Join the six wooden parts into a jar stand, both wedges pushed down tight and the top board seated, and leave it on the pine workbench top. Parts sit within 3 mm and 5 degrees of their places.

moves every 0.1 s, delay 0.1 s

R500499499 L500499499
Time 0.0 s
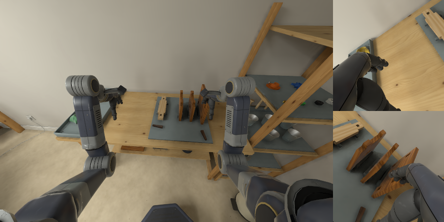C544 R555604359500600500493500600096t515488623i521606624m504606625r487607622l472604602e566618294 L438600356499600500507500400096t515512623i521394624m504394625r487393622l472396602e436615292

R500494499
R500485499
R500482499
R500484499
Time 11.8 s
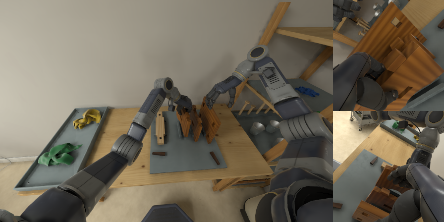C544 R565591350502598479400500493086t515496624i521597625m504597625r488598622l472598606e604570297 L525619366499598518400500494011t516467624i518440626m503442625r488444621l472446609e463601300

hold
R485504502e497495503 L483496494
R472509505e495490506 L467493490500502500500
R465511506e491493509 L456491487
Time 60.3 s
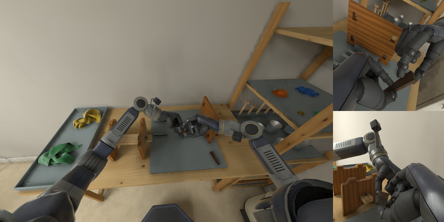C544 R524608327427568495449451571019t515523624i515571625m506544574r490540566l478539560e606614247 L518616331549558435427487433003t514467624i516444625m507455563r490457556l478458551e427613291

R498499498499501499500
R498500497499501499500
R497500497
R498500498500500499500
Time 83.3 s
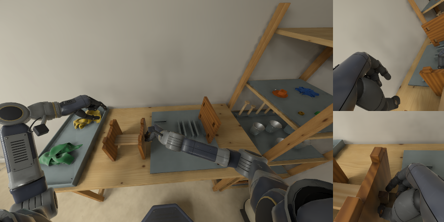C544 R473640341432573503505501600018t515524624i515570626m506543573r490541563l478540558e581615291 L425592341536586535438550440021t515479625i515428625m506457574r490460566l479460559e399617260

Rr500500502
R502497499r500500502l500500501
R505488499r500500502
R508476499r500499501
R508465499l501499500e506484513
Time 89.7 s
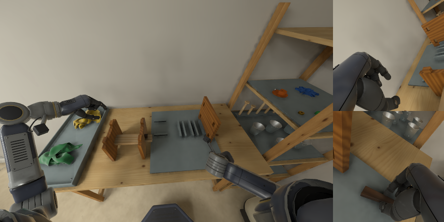C544 R570656314496597525596497528003t515533624i516557625m506544573r490540565l479539559e611608252 L425592342536586535438550440021t515479625i515428625m506457574r490460566l479460559e398617260

R500489499m500500497r500500497l501500497
R500486499m500500497r500500497
R499484499m500500497l501501497
R499484499m500500497r500501497
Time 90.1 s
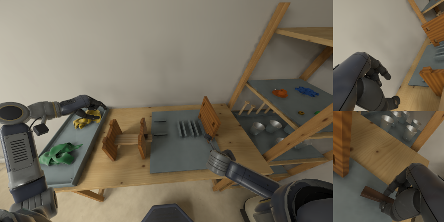C544 R570651314496597525596497528003t515533624i516557626m506544570r490540562l479539556e611608252 L425592342536586535438550440021t515479625i515428625m506457574r490460566l479460559e398617260

R499490499
Rm500500497r500501498l500501499
hold
hold
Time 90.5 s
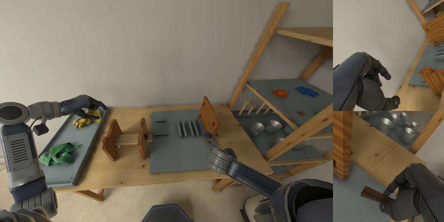C544 R569648314496597525596497528003t515533624i516557626m506544567r490541559l479540554e611608253 L425592342536586535438550440021t515479625i515428625m506457574r490460566l479460559e398617260

R493495505503499501500 L504499499497497498500t500498500i500501500
R485490511506497502500e495502514 L508498500493493495500
R479487514507495502500 L510498501490490493500t500499500
R477486517508494503500 L511498501489489492500
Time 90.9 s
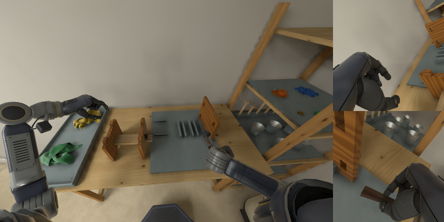C544 R565645318494595531595497531003t515533624i516557626m506544566r490541559l479541553e610609256 L427592342538587531445549432020t515477625i515428625m506457574r490460566l479460559e399618260

R476485518509493503500 L511497500489489491500e498499500
R475484519509493503500 L512496499488488491500
R474483519509493503500 L511497499488488492500
R474483518509493503500e490502521 L511497500489489492500
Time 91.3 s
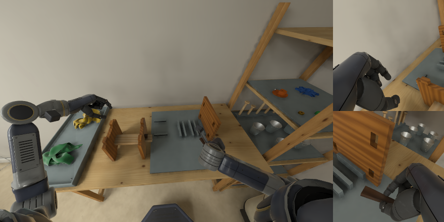C544 R553638327486590541592496540003t515533624i516557626m506544566r490541559l479541553e606611264 L433591342545586522465540416020t515477625i515428625m506457574r490460566l479460559e398617261

R474484518509494503500e489500521 L512497500489489492500
R473485518510494503500e488501519 L512498500488488492500
R472485517510493504500e487502519 L511498499488488491500
R471484516509493504500t502507498i501493497m500501499r500501499l500501499e487502519 L511498499488488491500
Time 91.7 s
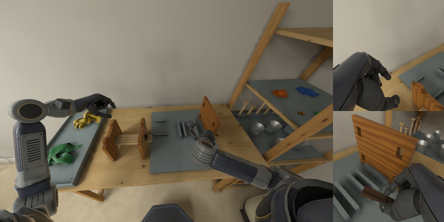C544 R541631336477583552587494548003t515533624i516557626m506544566r490541559l479541553e601612274 L438590342552584516485527405020t515477625i515428625m506457574r490460566l479460559e398616262

R471482513509493503500t502506498i501494498e486500518 L512497500488489492500
R472482511509494503500e486499517 L512497500489489492500
R471483510509494504500e486499517 L512498500489488491500
R470483509509494504500e485499517 L511498500488488491500
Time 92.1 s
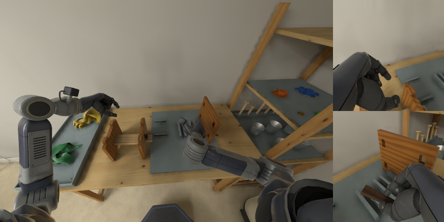C544 R526622343467573560582491556003t516533624i516557625m506545565r490542558l479541553e593612284 L444589342562578511508507401020t515477625i515428625m506457574r490460566l479460559e398614266

R469482507509494504500t500506499e483499517 L511498500488489492500
R468481505509494504500e482498517 L512497500488489492500
R469480502509494504500e482497517 L512497500488489492500
R470481500509494504500e482497516 L512498500489488492500
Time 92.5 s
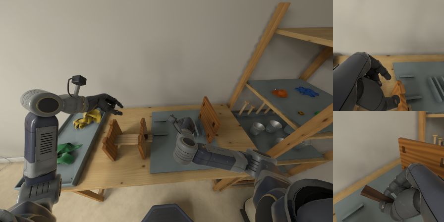C544 R513615346458563565578488561004t516533624i516557625m506545565r490542558l479541553e587612290 L449588343569572508523489403020t515477625i515428625m506457574r490460566l479460559e399612270

R470482499509495504500e481498515 L512498499489488491500
R469482498509495504500e479497514 L512498499488489491500
R469482497509495503500e478496514 L511499499488489492500
R469483496509495503500e477496513 L511499499488488492500
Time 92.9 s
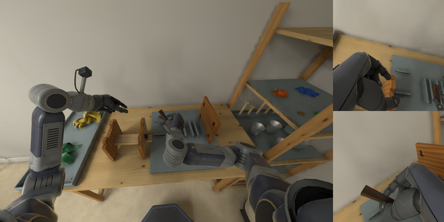C544 R499606346450552569574483566003t516533624i516557625m506545565r490542558l479541553e578610297 L454587343576564509537468413020t515477625i515428625m506457574r490460566l479460559e400610275

R471485494508496503500e478496511 L511498500488488492500
R474486493508497503500e479496509 L511497500489489492500e501492510
R478488492507497502500 L511498499490490493500e495489506
R481490492506497502500e484503501 L510498499491491494500e492488504
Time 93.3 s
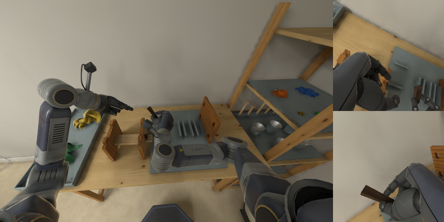C544 R484599344444540572570477567003t516533624i516557625m506545565r490542558l479541553e566608303 L460586343582555512547447430020t515477625i515428625m506457574r490460566l479460559e401606280

R485492493505498502500e487508497 L507498499493493495500e493490503
R489495494503498502500e490507497 L505499498495496496500e495493501
R494497497e495504498 L503499499498498498500
hold
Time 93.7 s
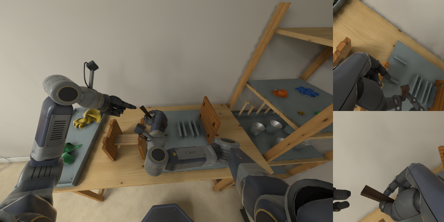C544 R479596342441536572569476568003t516533624i516557625m506545565r490542558l479541553e562611303 L462586343584552514548438438020t515477625i515428625m506457574r490460566l479460559e399603281

L501499499500500500500
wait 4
R502499499
hold
hold
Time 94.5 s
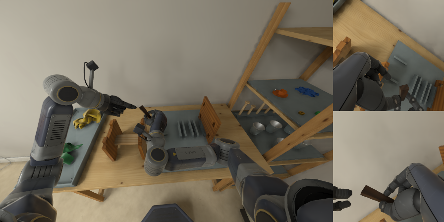C544 R479596342441536572569476568003t516533624i516557625m506545565r490542558l479541553e561611302 L462585343584551515548438438020t515477625i515428625m506457574r490460566l479460559e399603281

hold
L509501501501502501500
L516503504501504501500
L517504505501504501500
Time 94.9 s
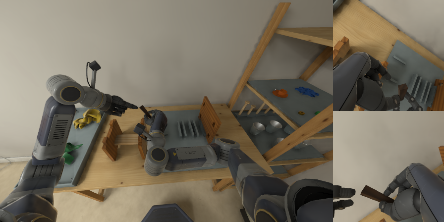C544 R479596342441536572569476568003t516533624i516557625m506545565r490542558l479541553e562611303 L465586344584552512547439436020t515477625i515428625m506457574r490460566l479460559e400603283

L515504503501504501500
L513504501
L510504500
L506502499
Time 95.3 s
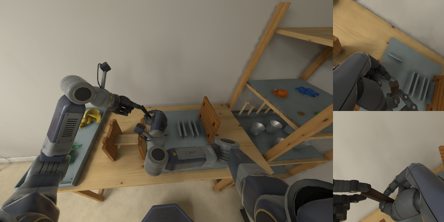C544 R479596342441536572569476568003t516533624i516557625m506545565r490542558l479541553e561611302 L470588346584553510545440434020t515477625i515428625m506457574r490460566l479460559e402603284

hold
hold
hold
L499500501
L499501502
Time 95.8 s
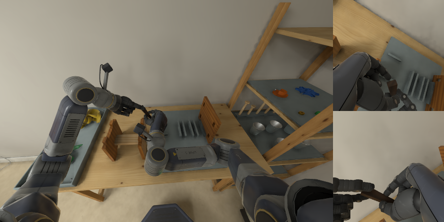C544 R479596342441536572569476568003t516533624i516557625m506545565r490542558l479541553e561611302 L471589346584553510545440434020t515477625i515428625m506457574r490460566l479460559e402603284

hold
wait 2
L500499499t500495500i500505500
hold
Lt500495500i500505500
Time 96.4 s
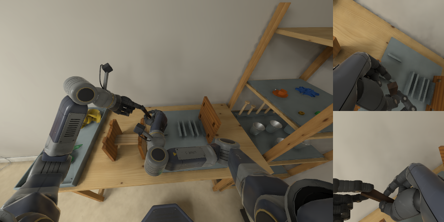C544 R479596342441536572569476568003t516533624i516557625m506545565r490542558l479541553e561611302 L470589346584553510545440434018t515477625i515429625m506457574r490460566l479460559e402603284

Lt500495500i500505500
Lt500495500i500505500
Lt500495500i500505500
Lt499495500i500506500
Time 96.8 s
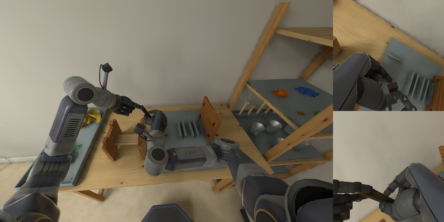C544 R479596342441536572569476568003t516533624i516557625m506545565r490542558l479541553e561611302 L470589346584553510545440434007t515469625i516436626m506457574r490460566l479460559e402603284

Lt499495500i500506500m500500501
Lt500495500i501506500
Lt500498499i500502499
Lt501493497i501507497m500500499r500500499
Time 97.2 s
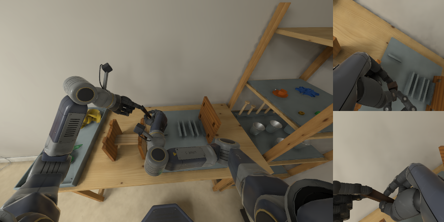C544 R479596342441536572569476568003t516533624i516557625m506545565r490542558l479541553e561611302 L470589346584553510545440434001t515465625i516441626m506457574r490460566l479460559e402603284

Lt501488496i502512496m500500497r500500497l500500498
Lt502484495i503514495
Lm500500497r500500497l500500497
Li502514495m500500497r500500497
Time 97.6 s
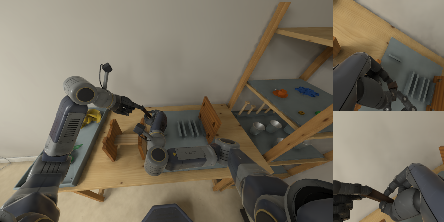C544 R479596342441536572569476568004t516533624i516557625m506545565r490542558l479541553e561611302 L470589346584553510545440434000t515464624i516442626m506457572r490460564l479460557e402603284

Lm500500497l501499498
Lm500500497r500500497l501499498
hold
Lm500500497r500499497l500500498
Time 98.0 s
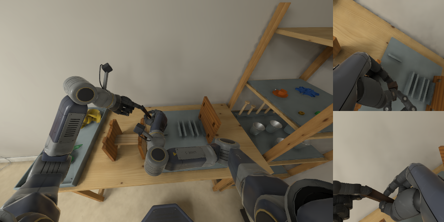C544 R479596342441536572569476568004t516533625i516557625m506545565r490542558l479541553e561611302 L470589346584553510545440434000t515464624i517442626m506456568r490460560l479459554e402603284

hold
Lm500500497r500499498l500500498
hold
Lm500499498r500499499l500499499
R501500498t500503499i500497499
Rt499500500i500499500
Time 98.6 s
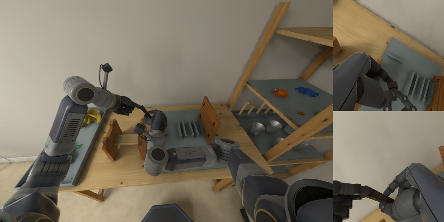C544 R479596342441536572569476568004t516532625i516557625m506545565r490542558l479541553e561611302 L470589346584553510545440434000t515464624i517442626m506455564r490458557l478459552e402603284

Rt500498500i500502500 Lm500499499r500499499l500499499
Rt500497500i500503500 L501499499
Rt500496500i499504500
Rt500493500i499509500m500500502r500500502l500499502
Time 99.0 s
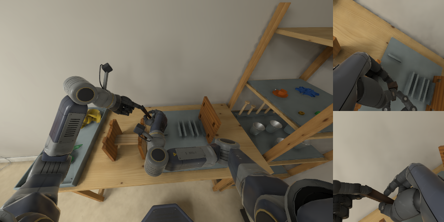C544 R479596342441536572569476568009t515529625i516560625m506545565r490542558l479541553e561611302 L470589346584553510545440434001t515464624i517442626m506454563r490458556l478458551e402603284

Rt500492500i499511500m500499505r500498503
Ri500509500m500500504r500497504l501498503
Ri500505500m500498505r500498503l500498503
Rm500499504r500500502l500498503
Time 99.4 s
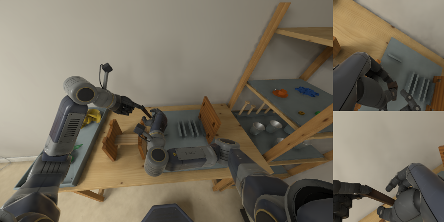C544 R479596342441536572569476568021t515522625i515571625m506544570r490539562l479539556e561611302 L470589346584553510545440434001t515464624i517442626m506454563r490458556l478458551e402603284

Rr500500502l500500502
Rm500500502r500500502l500500502
R501499499r500500502
Rl500500502
R503497496m500501501r500501501
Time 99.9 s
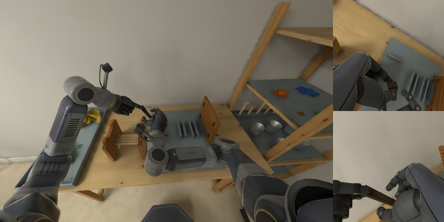C544 R479596342441536572569476568021t515521625i515572625m507543573r490539565l479539559e561611302 L470589346584553510545440434001t515464624i517442626m506454563r490458556l478458551e402603284

R506495492r500501501
R509494488e502510490
R512493485e503517484
R514493484e503517483
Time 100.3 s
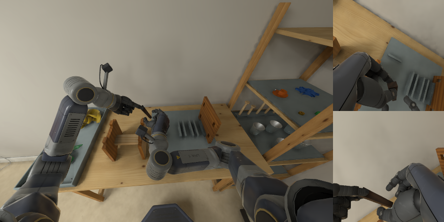C544 R482594338441536572569476568022t515521625i515572625m507544574r490540566l479539560e562613300 L470589346584553510545440434001t515464624i517442626m506454563r490458556l478458551e402603284

R514492484e502516483
R510494488e501512487
Re500505494
R501499499
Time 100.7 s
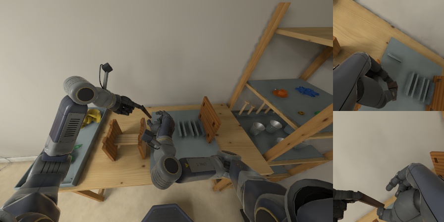C544 R487591333441536572569476568022t515521625i515572625m507544574r490540566l479539560e563620294 L470589347584553510545440434001t515464624i517442626m506454563r490458556l478458551e402603285

Lt503486495r499499500
hold
R504500500501498498500 L498501498501501501500
R510500503502495494500 L492503498501502502500
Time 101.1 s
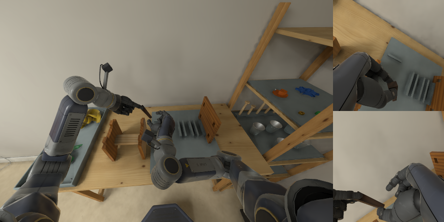C544 R487591333441536572568475568022t515521625i515572625m507544574r490540566l479539560e563620293 L470589346584553510545440434001t516464624i517442626m506454563r490457556l478458551e402603284

R516500506503491491500 L487504498502504503500
R519501508504489490500 L484505498502505503500e491502488
R520501509504488489500 L483506498502505503500
R521501509503487488500 L481506499503506503500
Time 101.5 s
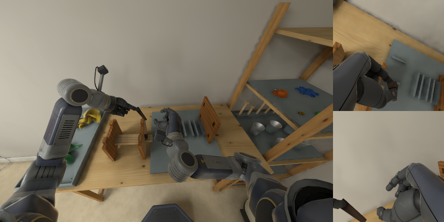C544 R493592336437541566554463575022t515521625i515572625m507544574r490540566l479539560e578618290 L464592346583556506543444429001t516464624i517442626m506454563r490457556l478458551e400605281

R522502508503487488500e555467487 L479507498503507503500
R522501508503488488500e552461485 L477507497503506503500
R522500509503488488500e547458481 L477506497503506504500
R520500509504487488500e541456479 L477505497503506504500
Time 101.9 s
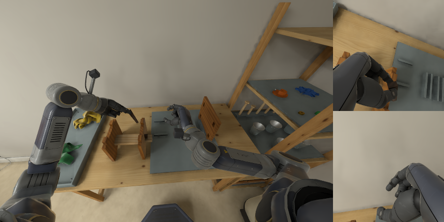C544 R503593340434551555531451582022t515521625i515572625m507544574r490540566l479539560e601604283 L454595345580560501539449423001t516464624i517442626m506454563r490457556l478458551e397607275

R520501509504487488500e535454480 L477506498502506503500
R520500508503488488500 L477505499502506503500
R520500509504488488500 L477504499503506503500
R520500509504487488500 L476502498503505503500
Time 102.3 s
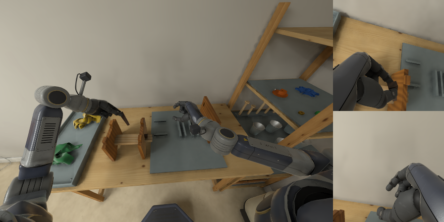C544 R513594345435562544501443582022t515521625i515572625m507544574r490540566l479539560e619579272 L442598345577564495532455417001t516464624i517442626m506454563r490457556l478458551e394607270

R520500508503487488500 L476501497502505503500
R519500508503487488500 L477502498502505503500
R519501508504487488500 L477503498502505503500e493495493
R519501509504488489500 L476502497502505503500
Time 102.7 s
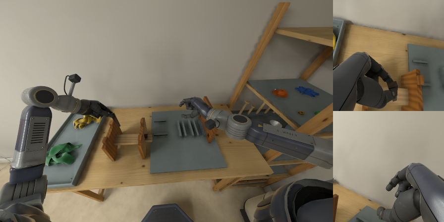C544 R522595348440572535474441576022t515521625i515572625m507544574r490540566l479539560e623561267 L431599345573568491528459413001t516464624i517442626m506454563r490457556l478458551e391606267

R519501509504488489500 L475501496503505503500
R519501508503487488500 L476500496503505503500
R519501508503487488500 L477500497502504503500
R519501508504487488500 L477500498502504502500
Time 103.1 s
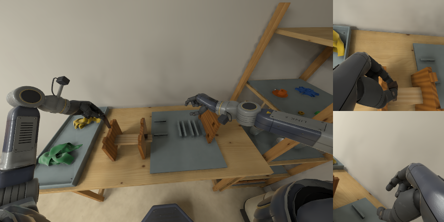C544 R530596352447579529452444568022t515521625i515572625m507544574r490540566l479539560e622552266 L421600344570571489523463410001t516464624i517442626m506454563r490457556l478458551e389605265

R519502509504488488500 L478503498502505502500
R519501509504488488500e495493509 L479507499502505503500
R518501508503487488500e497500509 L483512499502505503500
R519502508503488488500e497503511 L489517499502505503500
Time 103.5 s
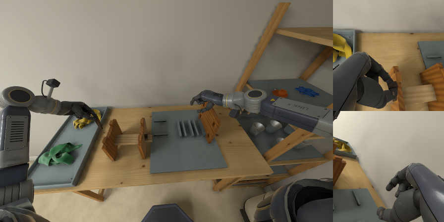C544 R540598356458588523428453551022t515521625i515572625m507544574r490540566l479539560e620547269 L411603343566574486517467407001t516464624i517442626m506454563r490457556l478458551e387603263

R520502509503488488500e497505512 L495521499502504502500
R519502509504488488500e495504513 L500522500502503502500
R519503509504488488500e494503514 L503521500501502502500
R519501509504487488500e494504515 L503519499501502501500
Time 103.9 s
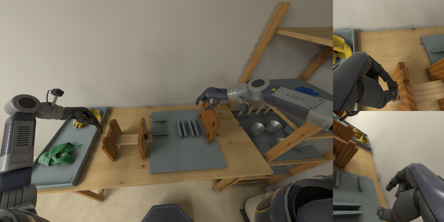C544 R549599361471593522412465533022t515521625i515572625m507544574r490540566l479539560e618548274 L410613343563576484513470406001t516464624i517442626m506454563r490457556l478458551e389607261

R519501508503487488500e494503516 L503517498501501501500
R518502508503488488500e493503516 L503515498501501501500
R518502508504488488500e492504516 L504513497
R518502507504488488500e492503515 L504511497
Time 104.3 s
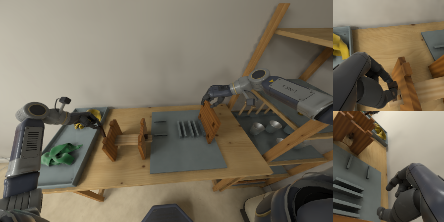C544 R559601365485596523403481514022t515521625i515572625m507544574r490540566l479539560e616551280 L411621343562577484511471405001t516464624i517442626m506454563r490457556l478458551e392612258

R517501506503489489500e491499514 L503508497
R516501505503490490500e492499513 L502507496
R513500504502492491500e494503511 L502504496
R509500503502494494500e495504509 L501501498
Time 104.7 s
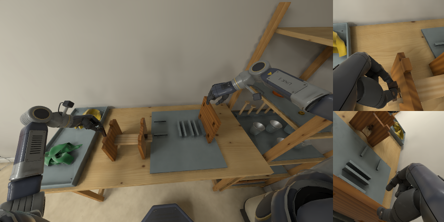C544 R566601367495597525400495499022t515521625i515572625m507544574r490540566l479539560e614551284 L412624342562577484511471405001t516464624i517442626m506454563r490457556l478458551e393614257

R505501501501496496500e496504506
hold
R500499499
hold
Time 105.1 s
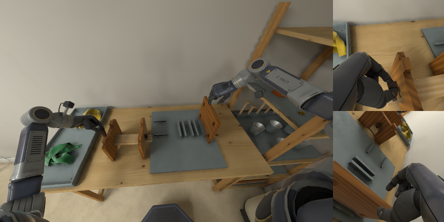C544 R568601368498597526400500494022t515521625i515572625m507544574r490540566l479539560e612552286 L412624342562577484511471405001t516464624i517442626m506454563r490457556l478458551e393614257

hold
hold
hold
R499500499 L499500499
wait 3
L506500498501502501500
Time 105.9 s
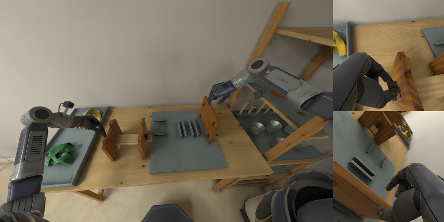C544 R568601368498597526400500494022t515521625i515572625m507544574r490540566l479539560e612552286 L412624342562577484511471405001t516464624i517442626m506454563r490457556l478458551e393614257

L512501498503504501500
L511502498
L507503499
L504504500
